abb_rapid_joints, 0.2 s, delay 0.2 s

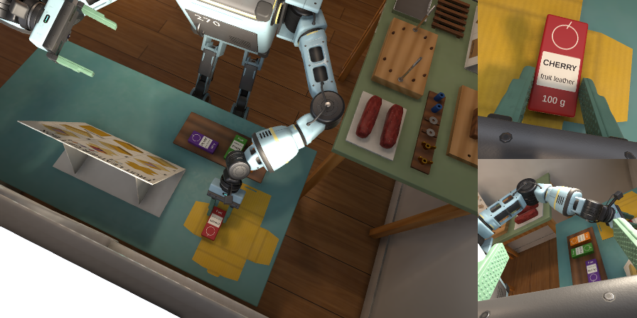R joints 109 34 -33 80 -56 87 -17, 533 -141 490, -6 94 -33, 95 -5 -30, 110. L joints 109 35 -105 81 -133 45 65, 700 222 32, 64 -4 -76, -7 -100 0, 47. Torso joints 397. Base. Camera 904 273 1069, -38 -5 -93, -34 94 9
T_ROB_R: MoveAbsJ [109.5,34.0,-32.9,79.8,-56.4,87.2,-16.7], vmax, fine, tool0;
T_ROB_R: g_MoveTo 110.0;
T_ROB_L: MoveAbsJ [109.3,35.5,-104.7,81.2,-132.6,45.4,65.3], vmax, fine, tool0;
T_ROB_L: g_MoveTo 47.1;
Set_torso [397.2];
Set_base [0.0,0.0,0.0];

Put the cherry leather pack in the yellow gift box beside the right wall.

T_ROB_L: MoveAbsJ [108.9,35.3,-104.6,80.9,-132.9,45.2,65.4], vmax, fine, tool0;
T_ROB_L: g_MoveTo 62.1;
